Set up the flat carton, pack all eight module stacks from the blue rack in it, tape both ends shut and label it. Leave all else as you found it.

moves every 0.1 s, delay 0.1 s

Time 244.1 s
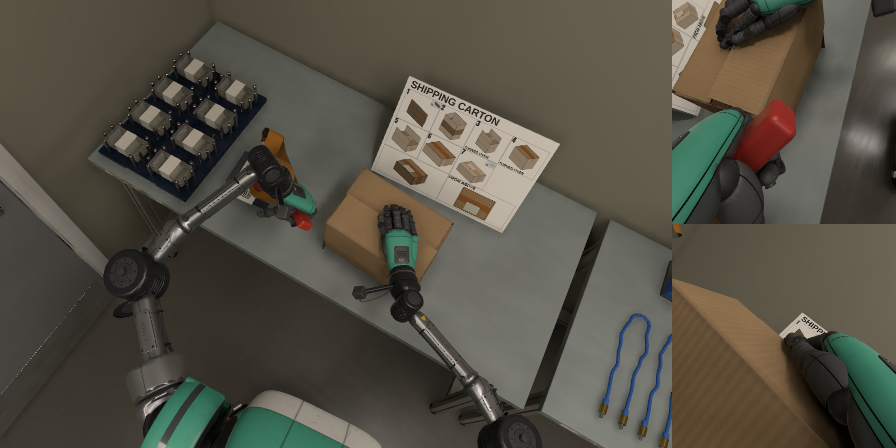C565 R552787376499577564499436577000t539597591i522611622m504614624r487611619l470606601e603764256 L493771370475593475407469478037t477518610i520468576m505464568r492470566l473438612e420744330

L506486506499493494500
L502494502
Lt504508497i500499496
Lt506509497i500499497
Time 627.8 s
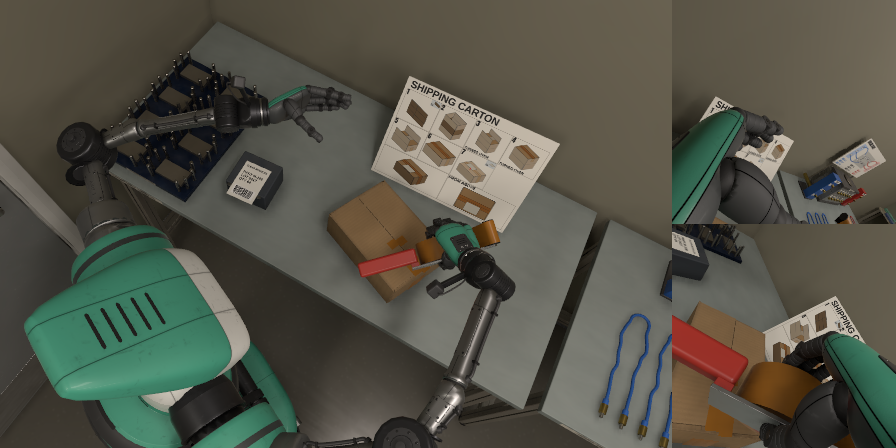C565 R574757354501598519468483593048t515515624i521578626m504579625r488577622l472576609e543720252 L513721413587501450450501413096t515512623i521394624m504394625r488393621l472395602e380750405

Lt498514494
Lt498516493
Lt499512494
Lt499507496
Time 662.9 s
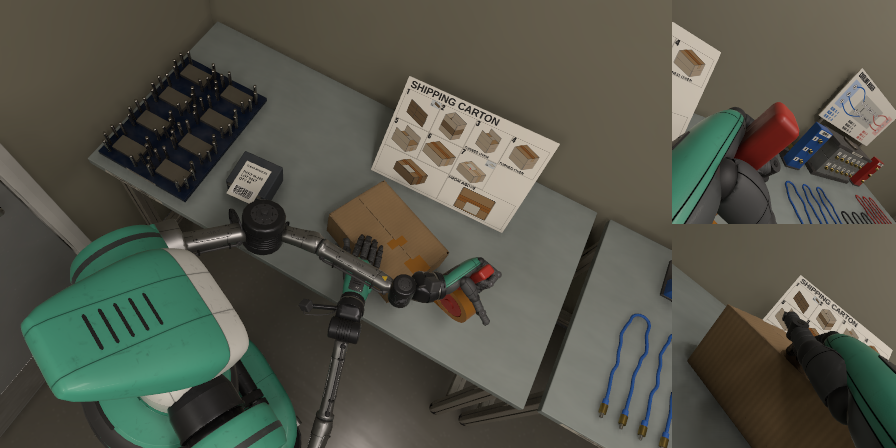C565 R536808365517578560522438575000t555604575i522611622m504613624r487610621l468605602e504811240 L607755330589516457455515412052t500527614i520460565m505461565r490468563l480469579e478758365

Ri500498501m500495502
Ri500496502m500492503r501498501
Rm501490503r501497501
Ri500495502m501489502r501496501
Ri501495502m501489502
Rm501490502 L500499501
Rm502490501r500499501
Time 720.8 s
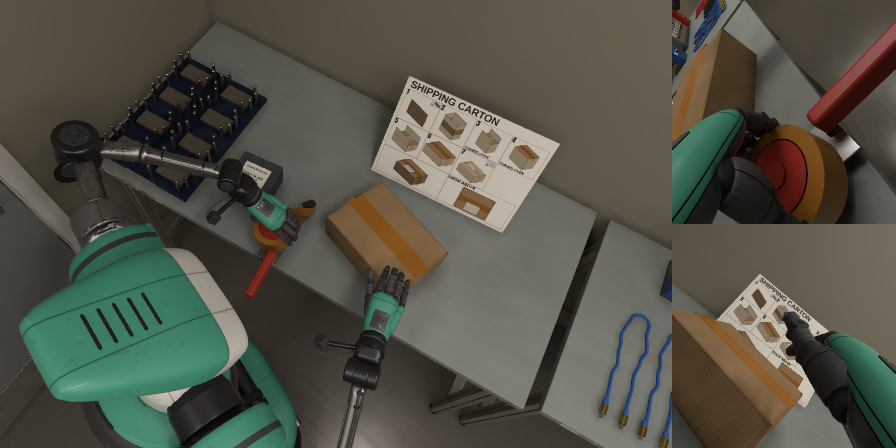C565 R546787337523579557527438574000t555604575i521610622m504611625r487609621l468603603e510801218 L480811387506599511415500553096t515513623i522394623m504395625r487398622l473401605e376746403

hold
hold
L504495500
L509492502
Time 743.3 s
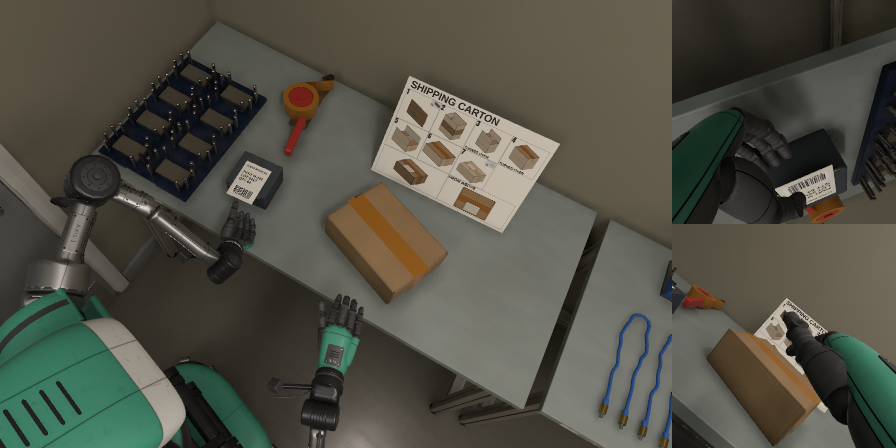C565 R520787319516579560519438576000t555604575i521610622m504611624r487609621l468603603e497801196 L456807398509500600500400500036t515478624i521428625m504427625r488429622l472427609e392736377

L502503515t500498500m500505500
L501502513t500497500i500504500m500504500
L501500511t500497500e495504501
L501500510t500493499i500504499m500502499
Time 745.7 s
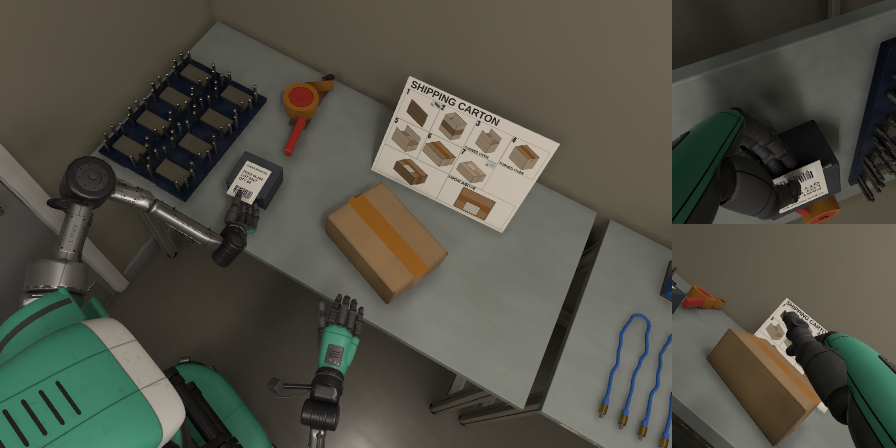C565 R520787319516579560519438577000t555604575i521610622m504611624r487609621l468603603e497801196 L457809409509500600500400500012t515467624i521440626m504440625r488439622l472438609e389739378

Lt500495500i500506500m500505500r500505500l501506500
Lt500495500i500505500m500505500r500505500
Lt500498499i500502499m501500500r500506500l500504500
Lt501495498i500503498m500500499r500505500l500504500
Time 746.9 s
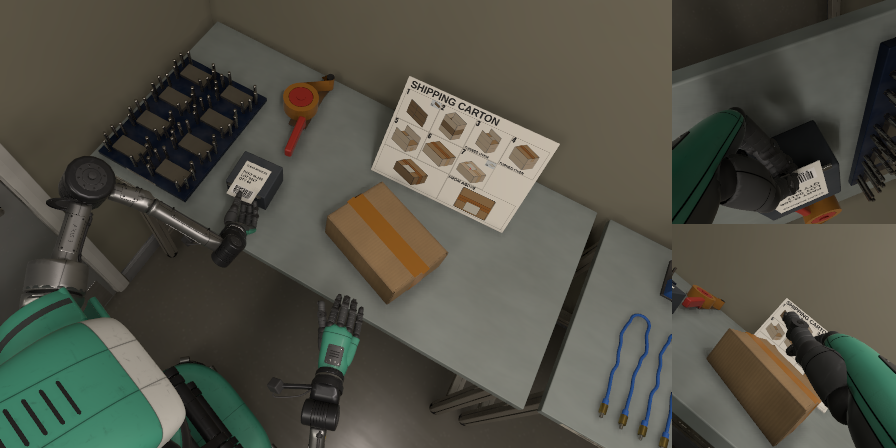C565 R520787319516579560519438577000t555604575i521610622m504611624r487609621l468603603e497801196 L457809409509500600500400500000t514461624i520450625m504448625r487451623l472451610e388739378

L496498491
L496498490
L497498493
L498498494
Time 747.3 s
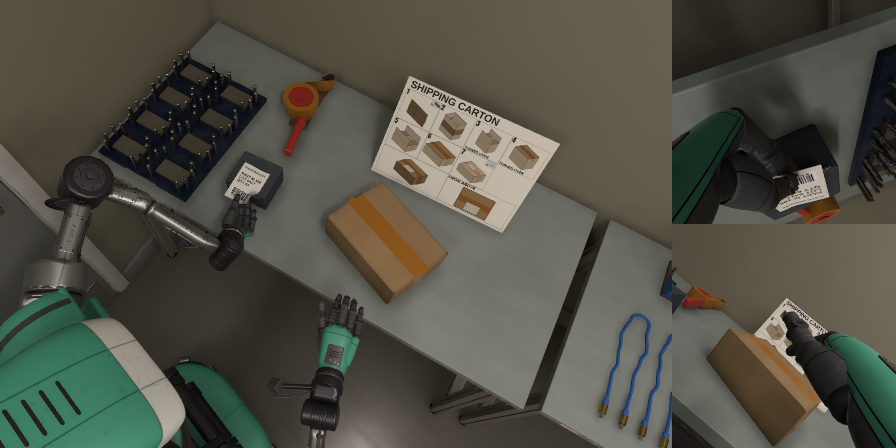C565 R520787319516579560519438576000t555604575i521610622m504611624r487609621l468603603e497801196 L456808406509500600500400500000t514461624i520451625m504447625r488454621l472451610e388739378

L498498495i500502499r500499500
L498498495
L498498496
hold
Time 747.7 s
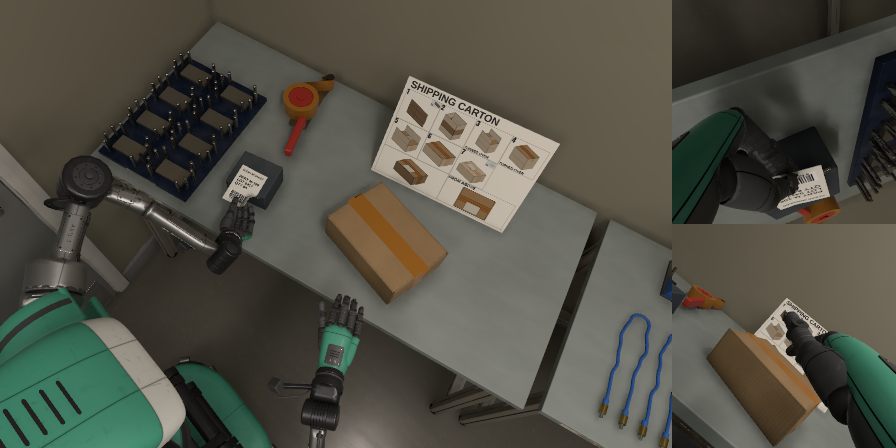C565 R520787319516579560519438577000t555604575i521610622m504611624r487609621l468603603e497801196 L455807404509500600500400500000t514461624i520451625m504447625r488454621l472451610e387739378

L499500499
hold
hold
L500499500
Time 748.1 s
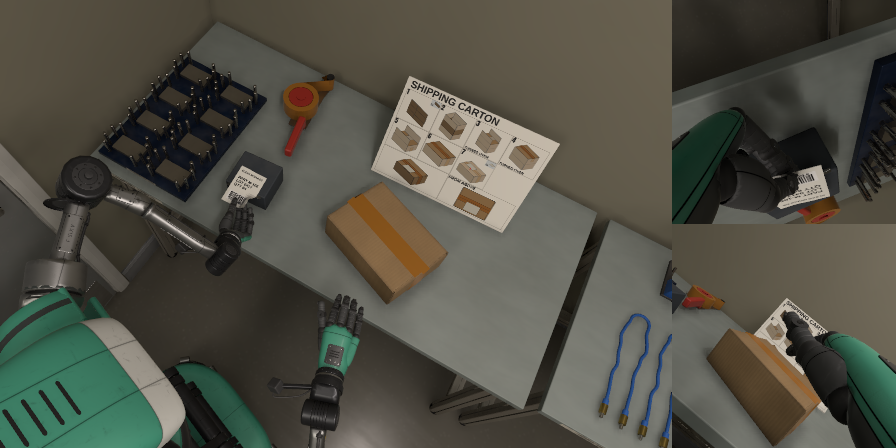C565 R520787319516579560519438577000t555604575i521610622m504611624r487609621l468603603e497801196 L454807403509500600500400500000t514461624i521451625m504447625r488453621l472451610e387739378

L499497499
L499493497
L498489495
L499485494
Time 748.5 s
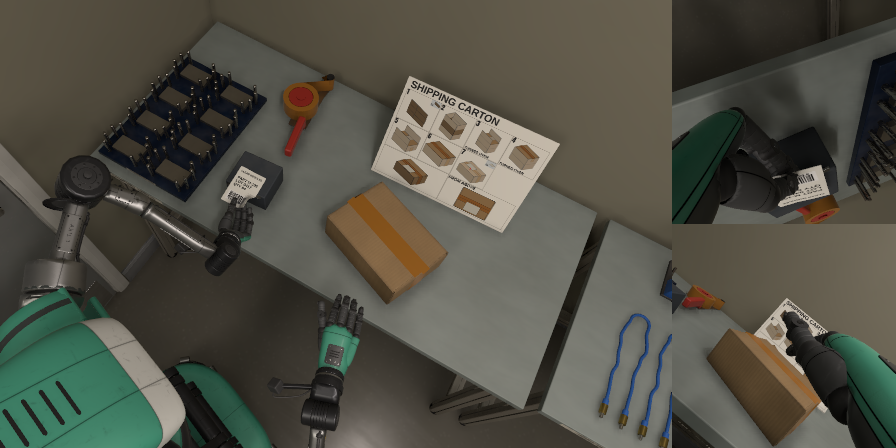C565 R520787319516579560519438577000t555604575i521610622m504611624r487609621l468603603e497801196 L454806402509500600500400500000t514461624i521451625m504447625r488453621l472451610e387738378

L499483494
L501481496
L503483497500504501500e495491499
L505486497500509502500t503489496m500503498
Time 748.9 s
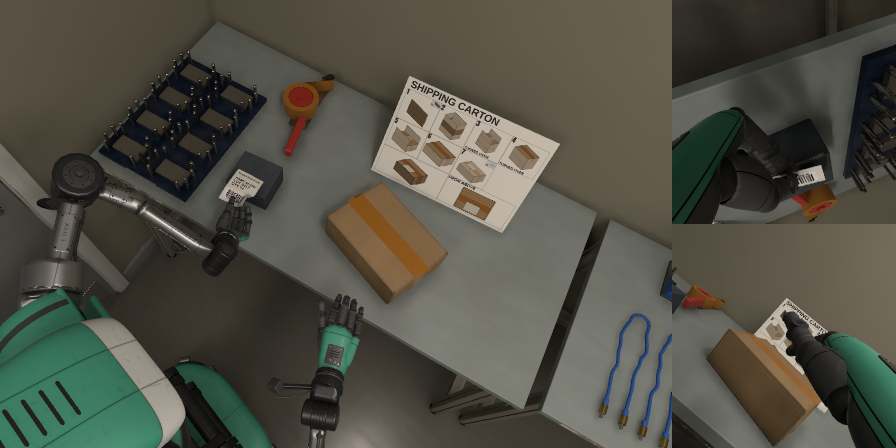C565 R520787319516579560519438576000t555604575i521610622m504611624r487609621l468603603e497801196 L454799400509500600500400500000t514461624i521451625m504447625r488453621l472451610e384736378

L507489497500512503500
L511487497500513502500
L515489496500514503500
L520489494500514503500
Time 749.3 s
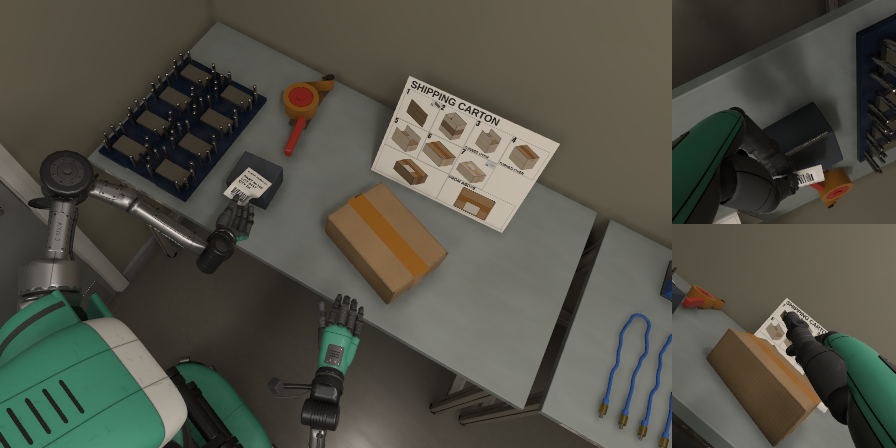C565 R520787319516579560519438577000t555604575i521610622m504611624r487609621l468603603e498802197 L457795399522501598503400500000t514461624i521451625m504448624r488453621l472451610e380733377

L522490493500514503500
L524490493500513502500e504491499
L521491494500511502500
L516492496500509502500
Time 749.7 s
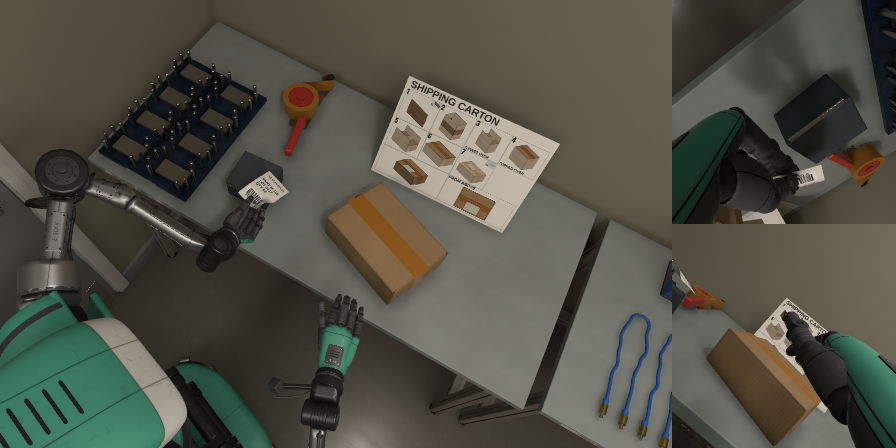C565 R520787319516579559519438577000t555604575i521610622m504611624r487609621l468603603e498801196 L467790396542502591507400499000t514461624i521451625m504448624r488453621l472451610e381731377

L510496497499506501500
hold
L501499500
hold
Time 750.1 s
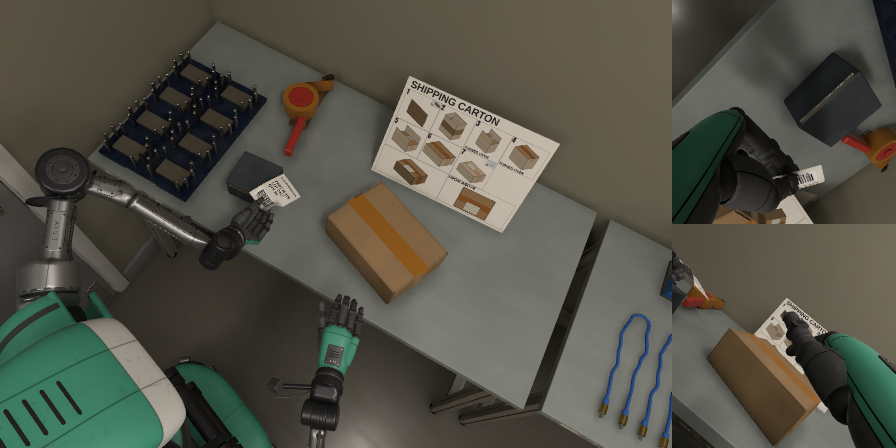C565 R520787319516579560519438577000t555604575i521610622m504611624r487609621l468603603e497801196 L472788395550504586509400499000t514461624i521451625m504448624r488453621l472451610e382730376

hold
L505498499500503501500
L510496498499507501500
L513494497498511501500
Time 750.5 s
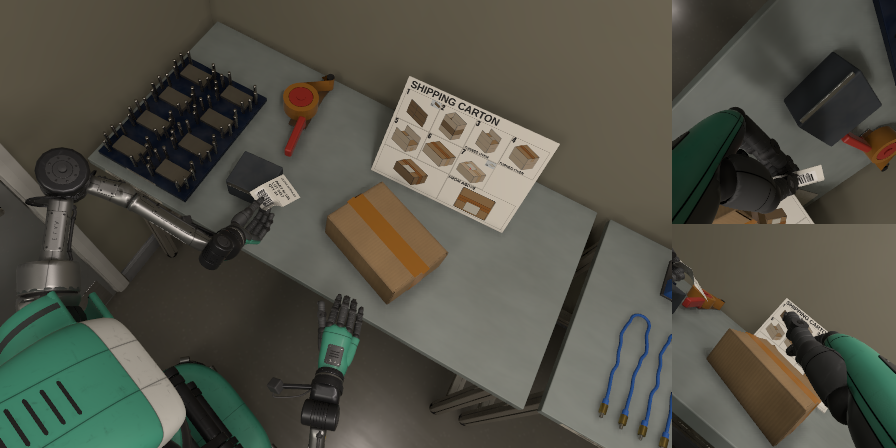C565 R520787319516579560519438577000t555604575i521610622m504611624r487609621l468603603e497801196 L473788395551504586509400499000t514461624i521451625m504448624r488453621l472451610e382729376

L514493497498513502500
L516493498498514502500
L517494498498514502500
L518494497498514502500e496503500
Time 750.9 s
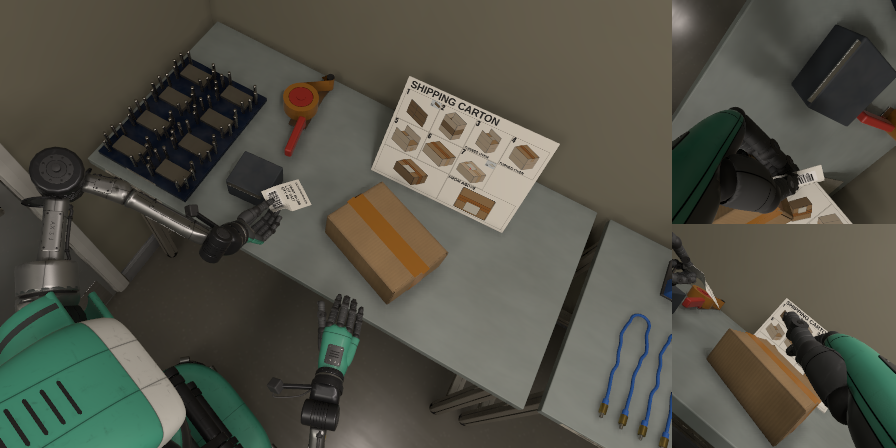C565 R520787319516579560519438576000t555604575i521610622m504611624r487609621l468603603e497801196 L480785393565508575511401500000t514461624i521451625m504448624r488453621l472451610e379729376

Re500500500 L517494497497514502500
L517496497497514502500e498502500
L517493497498514502500
L516499496498514503500
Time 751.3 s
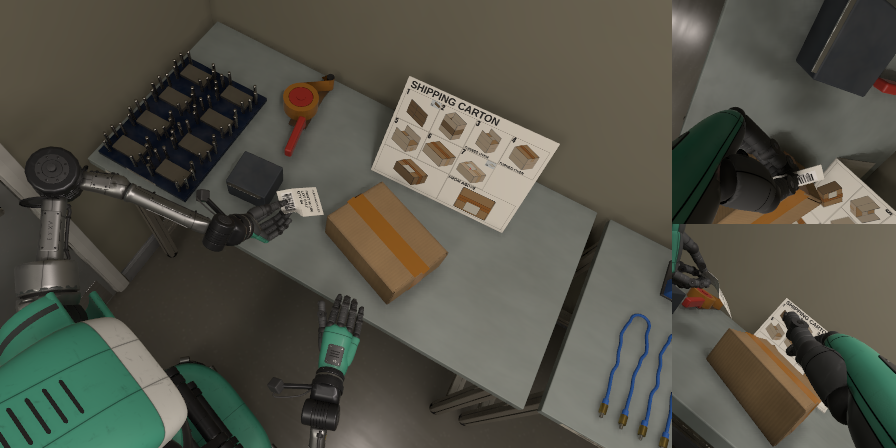C565 R520787319516579560519438576000t555604575i521610622m504611624r487609621l468603603e498801197 L488783391578512561514401501000t514461624i521451625m504448624r488453621l472451610e378728376

L518495497498515502500
L518498497497515502500
R501500500 L518498498497514502500
R504502502500499500500 L519497498498514502500
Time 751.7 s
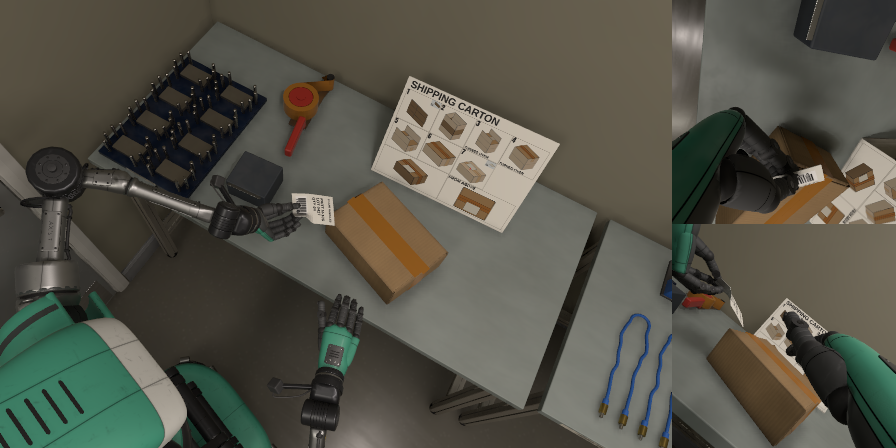C565 R520787319516579560519438577000t555604575i521610622m504611624r487609621l468603603e498801197 L495782389589517543518402501000t514461624i521451625m504448624r488453621l472451610e379728376

R509504504500498500500 L519497498498514502500
R514506506501496500500 L520498497498514502500e513494499
R517507508501496500500 L521499497498514502500
R519507509501496500500 L522499497498514502500
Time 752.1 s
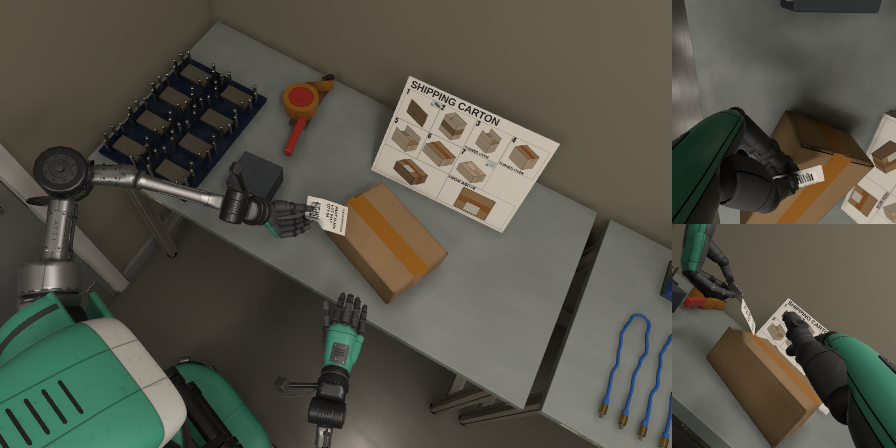C565 R523789321514579560516438577000t555604575i521610622m504611624r487609621l468603603e500800197 L503782388595521524521402501000t514461624i521451625m504448624r488453621l472451610e384727376

R519508509500496500500 L522501498497514502500
R519508509500495500500 L523501498498514502500
R518508508501495500500 L524501498498514502500
R518508507501496500500 L524501498498514502500
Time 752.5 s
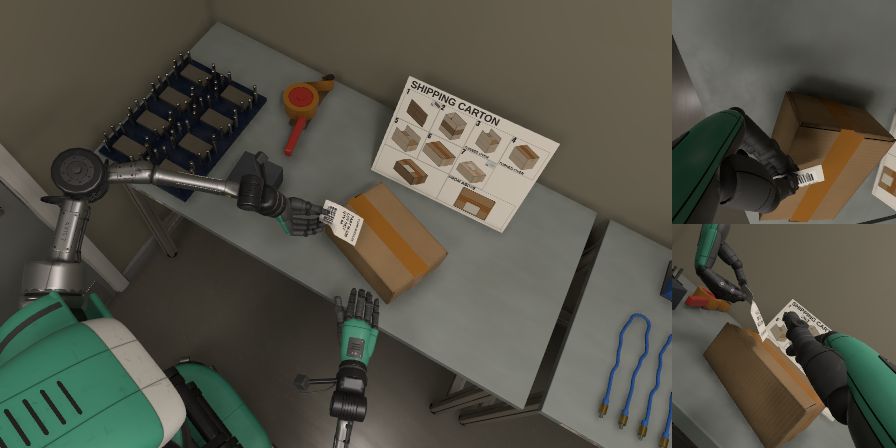C565 R530791324511578561512438577000t555604575i521610622m504611624r487609621l468603603e506795198 L512782386597523507523403500000t514461624i521451625m504448624r488453621l472451610e392728376

R518508508501496501500 L524501498498514502500
R518508509501496501500 L524502498498515502500
R518508509501496500500 L525503498498514502500
R518508508501496500500 L525504498498514501500
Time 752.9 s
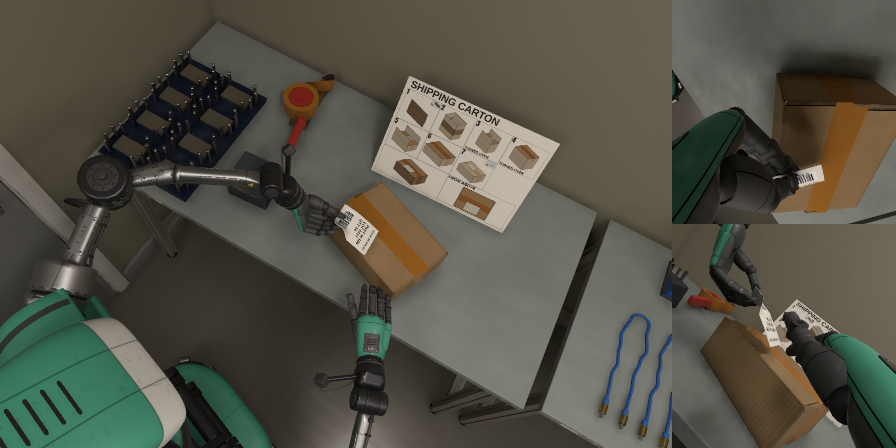C565 R538795328506578563507437577000t555604575i521610622m504611624r487609621l468603603e510792201 L523783384595527484527404497000t514461624i521451625m504448624r488453621l472451610e403734375

R518508508501495500500 L525503498498514501500
R518508508501495500500 L525504499498514502500
R518508508500496500500 L524505499498513502500
R515506506500497500500 L520505500499510501500
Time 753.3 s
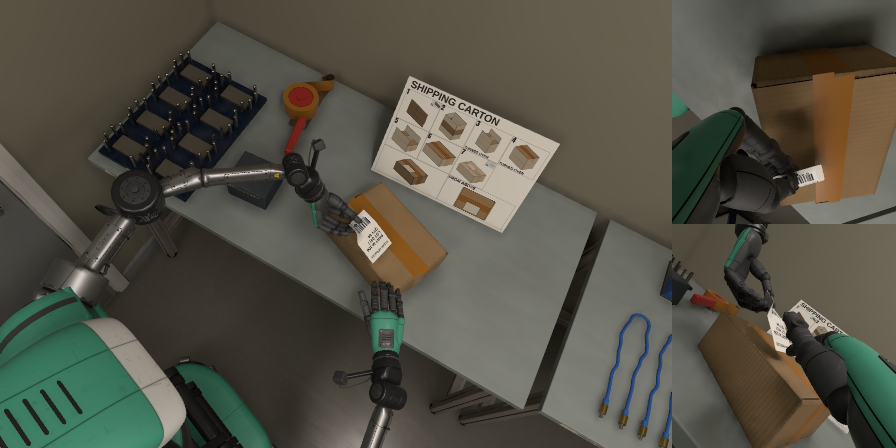C565 R545799332501577564502436577000t555604575i521610622m504611624r487609621l468603603e512792208 L533784383589528464529404495000t514461624i521451625m504448624r488453621l472451610e418740370

R511504505501498500500 L514504500499507500500
L506502500499504500500
R501500501
hold
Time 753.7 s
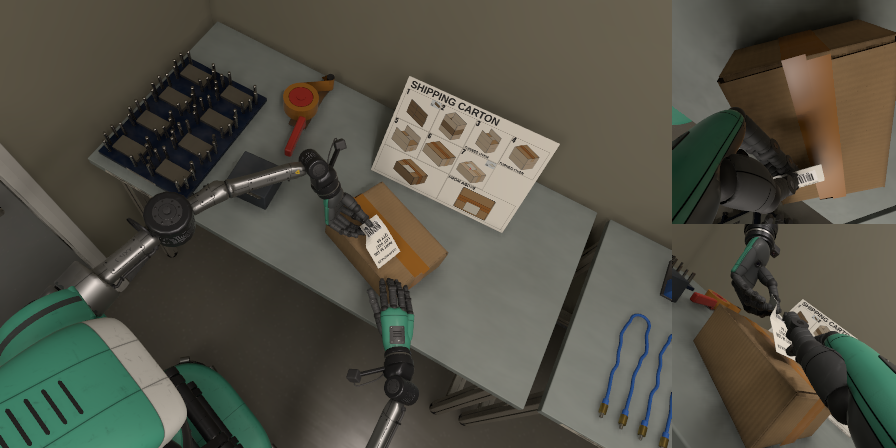C565 R550801334499576564499435576000t555604575i521610622m504611624r487609621l468603603e512793213 L539786382584528453529405494000t514461624i521451625m504448624r488453621l472451610e432744361

hold
hold
hold
hold
L500499500
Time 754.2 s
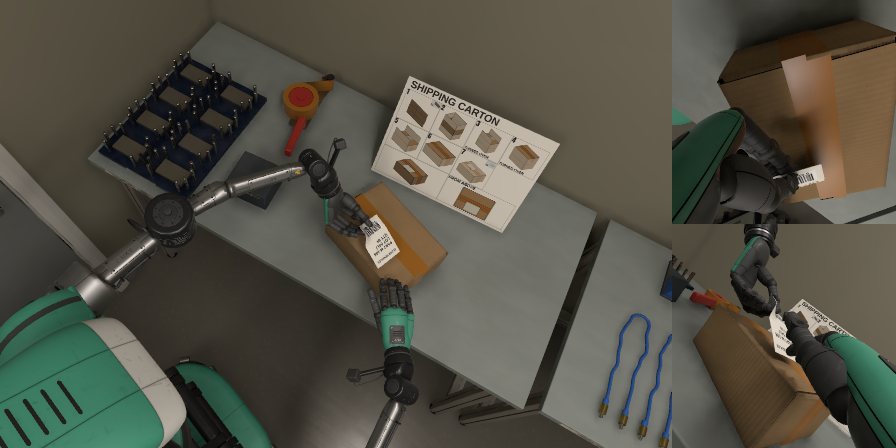C565 R550801334499576565499435576000t555604575i521610622m504611624r487609621l468603603e512793213 L539786382583528453529405494000t514461624i521451625m504448624r488453621l472451610e432744361

R499500500
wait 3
R500500503 L500501500501500501500
R500499506 L500503500
R499498510 L501506501
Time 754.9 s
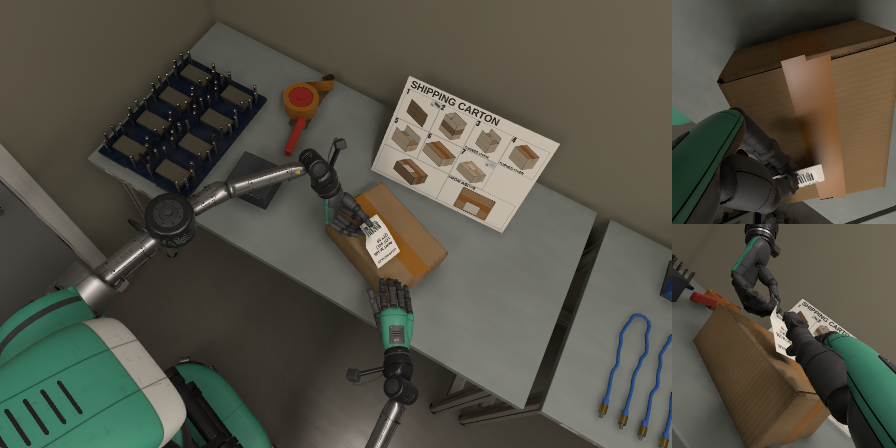C565 R550801334499576564499436576000t555604575i521610622m504611624r487609621l468603603e512793213 L539786382584528453529405494000t514461624i521451625m504448624r488453621l472451610e432744361

R498498512 L501508502501500501500
R499499514 L500507501502500502500
R499499514 L500505501504500503500
R498499514 L499505502505500504500t501489496i500501499
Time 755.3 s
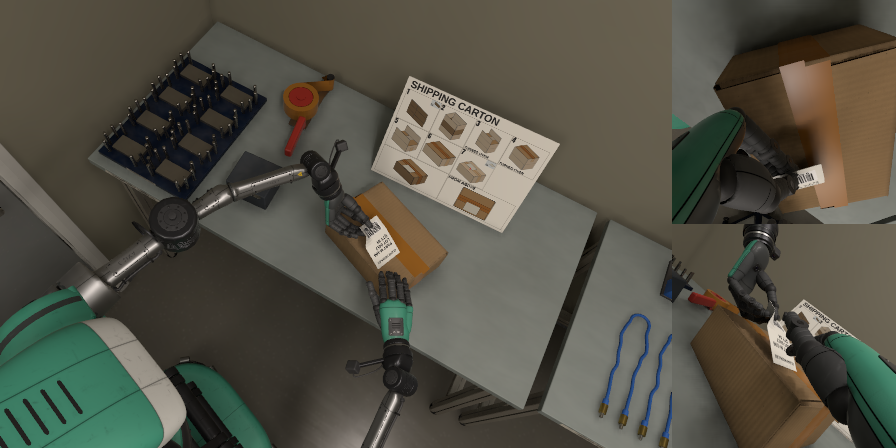C565 R550801338499576564499436576000t555604575i521610622m504611624r487609621l468603603e513793218 L540789383583531453531405492000t514461624i521451625m504448624r488453621l472451610e434745359

R499499514 L498505502505500504500
R499500514 L497504501505500504500
R499500514 L497504501505500504500
R498501514 L498505501506500505500
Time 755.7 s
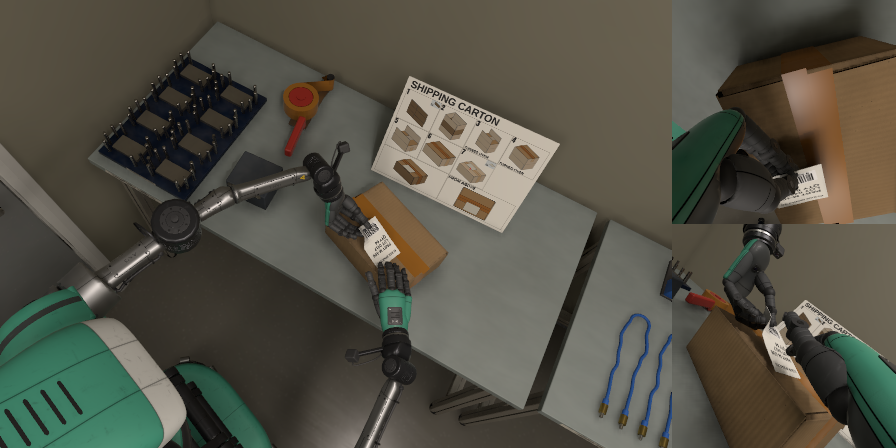C565 R549801345499577564499436577000t555604575i521610622m504611624r487609621l468603603e513793223 L539792383581539456536408485000t514460624i521451625m504448624r488453621l472451610e435745358

R498503514 L500505500506500505500
R498504513 L500505499505500505500
R499506512 L500505500505500504500
R498507512 L500506500504500503500
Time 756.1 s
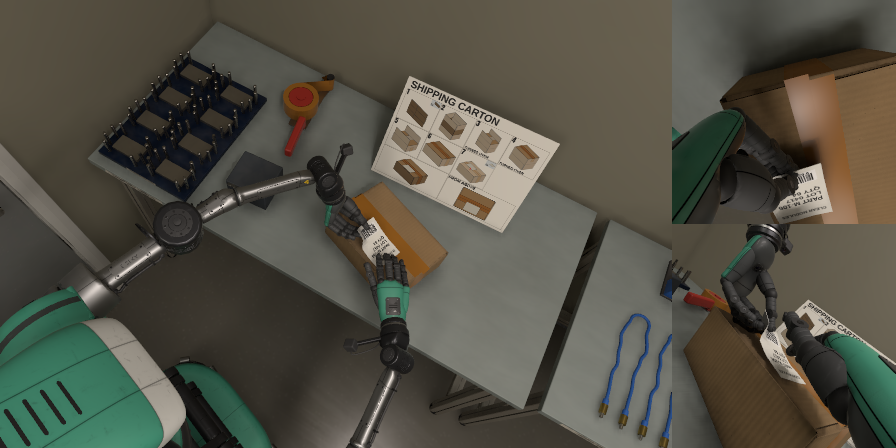C565 R549802351499576564499436576000t555604575i521610622m504611624r487609621l468603603e513793229 L538794384578547459542412478000t514461624i521451625m504449624r488453621l472451610e437744356

R498507511 L500506501503500503500
R498506509
R500505506
hold
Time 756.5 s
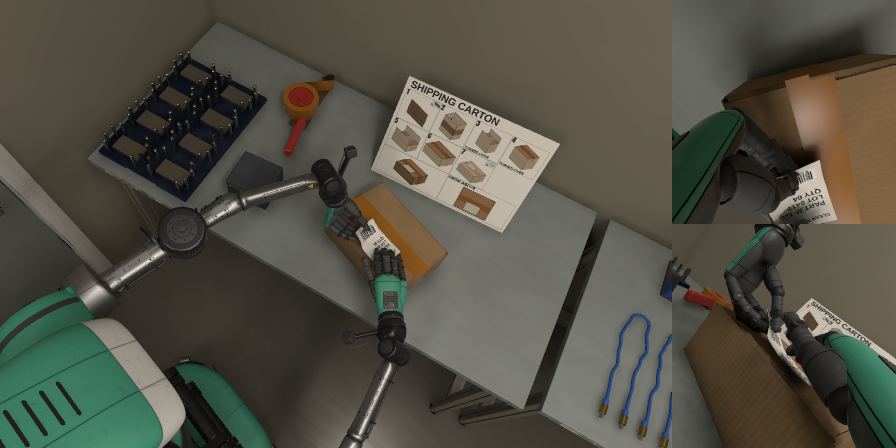C565 R548805355499576565499435576000t555604575i521610622m504611624r487609621l468603603e512793233 L538795383576553462546415474000t514461624i521451625m504451623r488453621l472451610e439743354

hold
R500500501 L500504501i500502499m500498501
hold
hold
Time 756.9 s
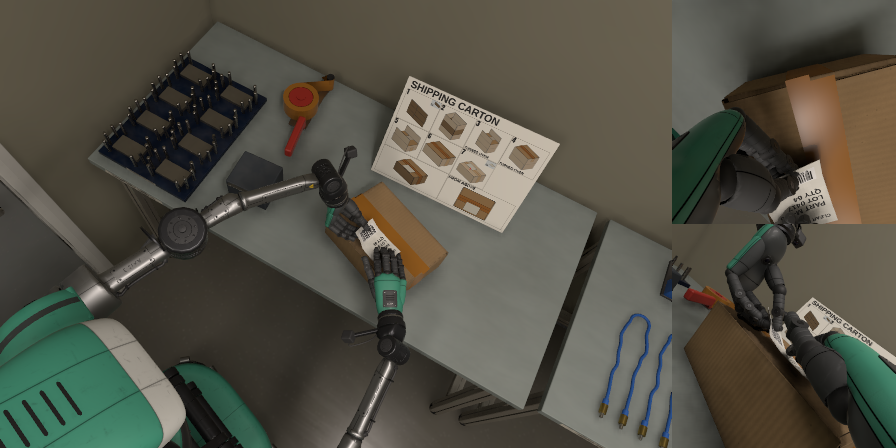C565 R548805356499576565499435576000t555604575i521610622m504611624r487609621l468603603e512794234 L538795383576553462546415474000t514461624i521451625m504451623r488453621l472451610e440743354

hold
hold
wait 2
L500504501500501499500
L500504501500502499500
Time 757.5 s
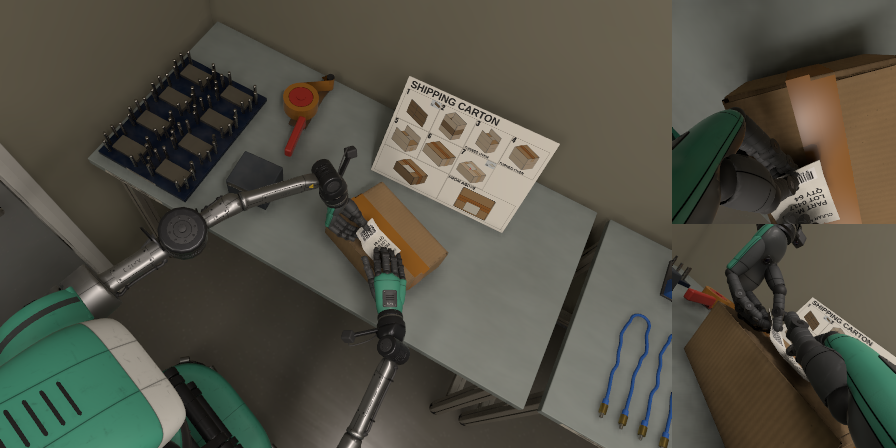C565 R548806356499576565499435576000t555604575i521610622m504611624r487609621l468603603e512794234 L538795383576553462546415474000t514461624i521451625m504450624r488453621l472451610e439743354

R501501501499499500500 L500503502500503499500
R501503500 L500503502499503499500
R500505500499500500500
R500506500
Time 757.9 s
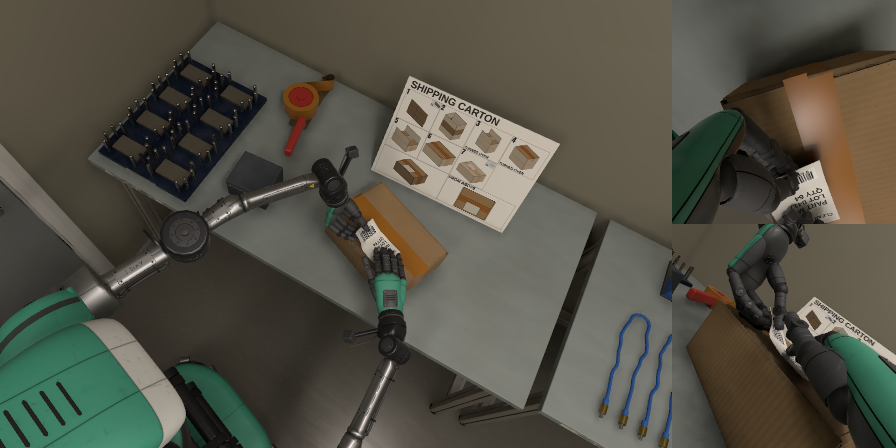C565 R548806356499577564499436577000t555604575i521610622m504611624r487609621l468603603e512793234 L538795383574553459545415472000t514461624i521451625m504450624r488453621l472451610e441744352

R500506500499500500500
R500506500 Li500501499m500500499
R500506500498500500500
R501507499i501497501m500499501
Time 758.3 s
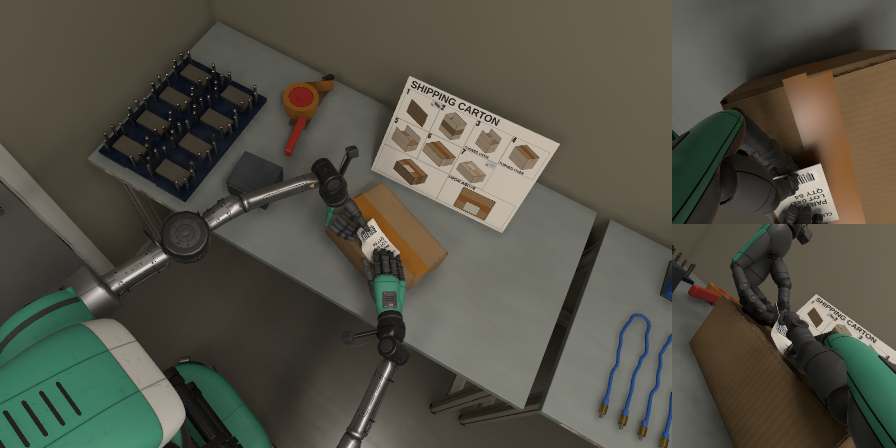C565 R548808355499577563499437577000t555604575i521612622m504612624r487609621l468603603e511794234 L538795383574553459545415472000t514461624i521451625m504449624r488453621l472451610e441744352

R501507499i501496502m500498502
R501508500i501494503m499495503
R500507501498500500500i500491504m499492503r500498501
Ri500488504m499488503r501496502
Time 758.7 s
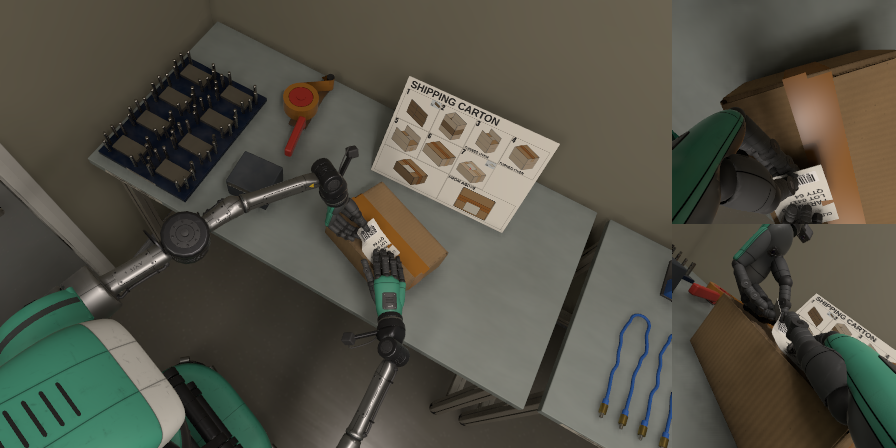C565 R548809355499577563499437577000t555604575i522613621m504615624r487611620l468603603e511794234 L538795383574553459545415472000t514461624i521451625m504449625r488453621l472451610e441744352

Ri499489504m499488502r501495502
Ri499488504
Ri499492503 Lt502491498i500498501
R501510499m499490501r500498500 L500502503t501497499i500500501m500501499
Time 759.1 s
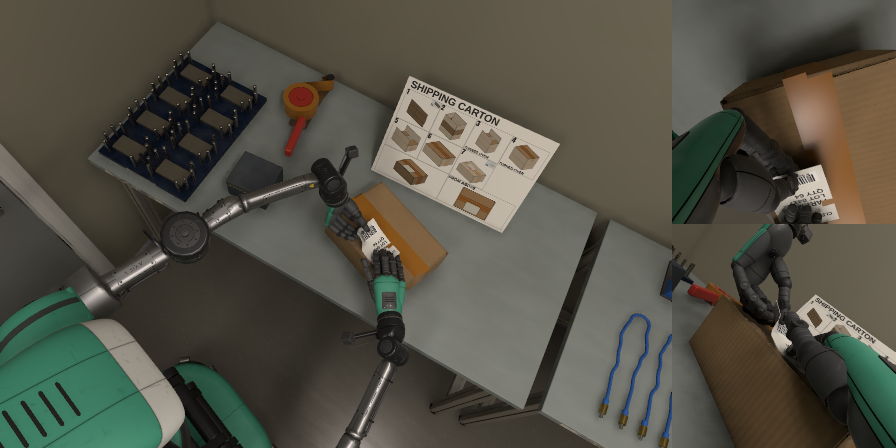C565 R548808355499577564499436577000t555604575i521610623m504612625r488608621l468603603e511794234 L538795383574553459545415472000t514461624i521451625m504449625r488453621l472451610e441744352

R501511498496500500500i500494502m500490501r500499499 L500501503t500501500m500499500
R501511498495500500500m500490501r499500499 L501501503t500502500i499500500m500499500r500498500l500498500
R501512498i501492503r499500500 Lt500502500i500499501m500498500r500497500l500497500
R501511499495500501500i502494502m501488503 Lt500502500i500498501m500497500r500496500l500496500
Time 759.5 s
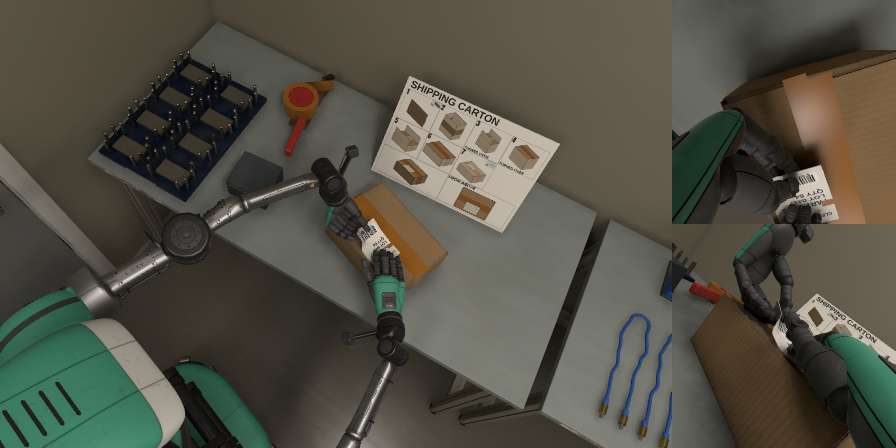C565 R548809355500577563498437577000t555604575i521612622m504613624r487610620l468603603e511794233 L538794383574553459545415472000t514463624i521450625m504448625r488453621l472451610e442744351

R501511499i502494502m501488503r500499501 L500501502t500505500i500494500m500492500r500492500l500494500
Ri502494502m501489503r500497502 Lt501504500i500495499m500491500r500493500l499491500
Ri501495503r501496503 L500502503t501502500i500491500m500490500r500491501l500494500
Ri500495503m500488503r500494503 Lm501490501r499494501l500494500
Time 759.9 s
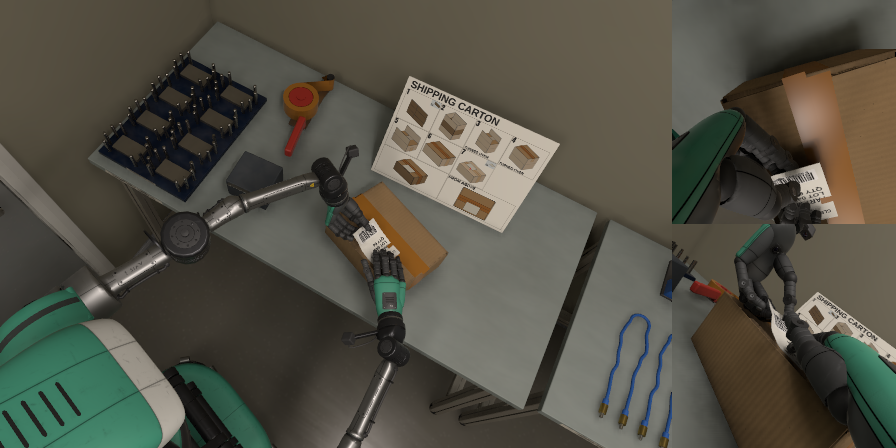C565 R548809355500578562499438578000t555604575i523613621m505615623r487612620l468603603e511794233 L539794383574552459545415472007t514467624i520446626m504445624r488444621l472442609e441744351

Ri499495503m499487503r500492503 Lm501490501l501496500
Ri498495502m498486503 Li500498500m501490502l500497500
Ri498492503m498486503r499493502 L498504505m500490502
Ri498494503m498486503r499495501 L496503507m500490502
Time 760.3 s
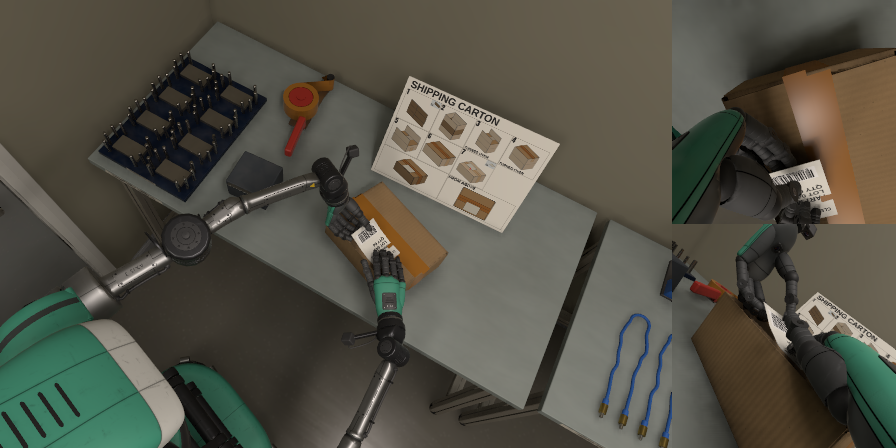C565 R548809354500578562498438578000t555604575i522613621m504615624r487611621l468603603e511794233 L539793383574553459545415472012t515467624i521439626m505442624r487440622l473438609e442744351

Rr499497500 L494501508
Ri500495502r499498500 L492498509m499491501
Ri500492503m500486503r500497500 L488495510
Ri501490504r501496501 L485492511500500500500
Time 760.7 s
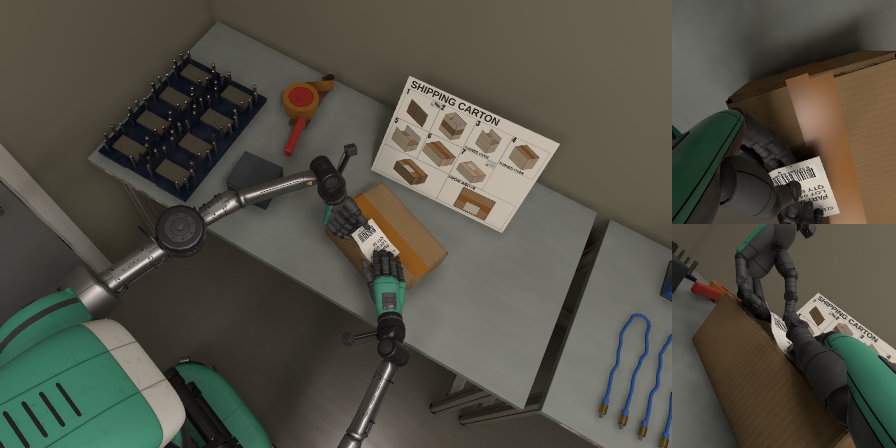C565 R548809355499578563498437578000t555604575i521612622m503614624r486611620l468603603e511794233 L537792383574552458544415472015t515467624i520439626m504437625r487439622l472437609e439743354

Rm501487503r502495501 L483489512i501502499m500497501
Ri500492503 L482487512m500503500
Ri498493503m500487503r501495502 L481487511500498500500m500506500
Ri497495502m500487503r500496503 L484490505500496500500m500506499
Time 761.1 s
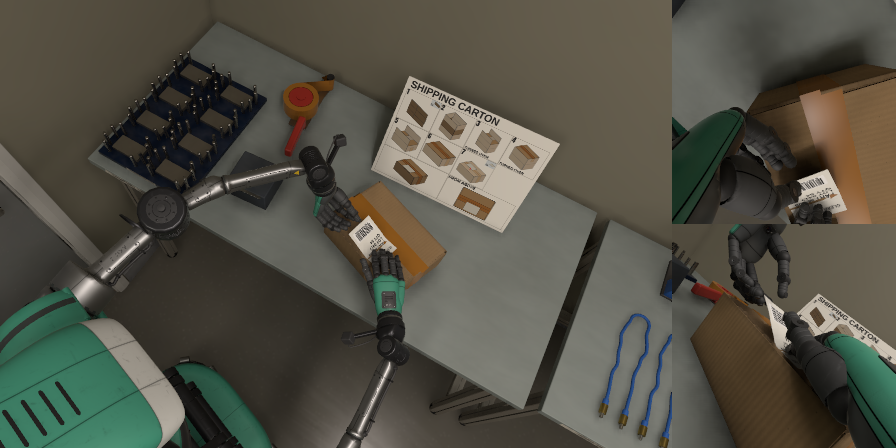C565 R548808355499578563498437578000t555604575i523611622m504613624r488609620l468603603e511794234 L531789387575552459545415472016t515467624i521440625m504433626r487439622l472437609e430739362

Ri496498501m499487503 L484492504500493500500m500504499
Ri495498500r499497502 L482492503500491500500i500499500e472485515
Ri495498501 L479493502500489501500m500501500
R502512499i496498500r499496501 L477492502499489501500
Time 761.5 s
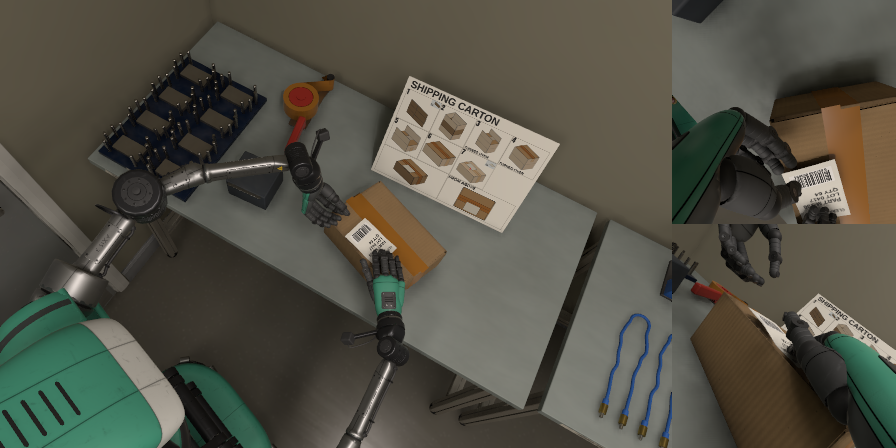C565 R548809355500578563498437578000t555604575i520612622m504614624r487610621l468603603e511794233 L523784389579552467547415477013t515467624i521440625m504439625r487439622l472437609e419734369

Ri499499500m499486503r499498500 L475492502499489500500
Ri502496502m499486503r499500499 L475493501500490500500
Ri505495503m499486503r499500499 L478495500500492500500
Ri507494503m499486503r499499499 L484496500499494501500
